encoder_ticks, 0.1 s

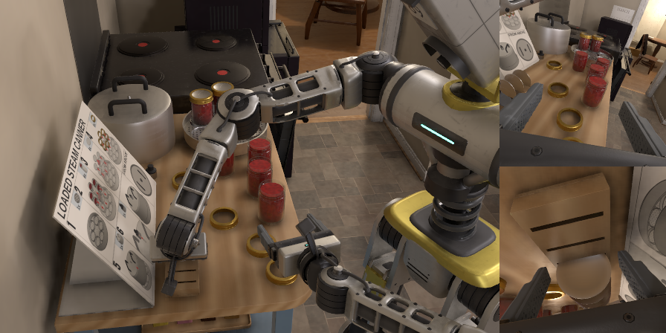R joints 81 23 -109 59 -101 98 -24, 497 -289 43, -26 -51 -82, 89 -46 0, 83. L joints 63 28 -88 100 -35 31 -85, 341 -124 178, -24 -95 -18, -97 25 0, 94. Torso joints 487. Base. Camera 840 491 891, -45 -67 -59, -83 55 1
2967,2313,805,2718,904,3159,1771,83,2761,2362,1046,3185,1647,2399,1080,94,487,0,0,2048

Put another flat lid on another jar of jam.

2967,2312,805,2718,905,3160,1772,60,2760,2362,1046,3185,1647,2399,1080,94,487,0,0,2048
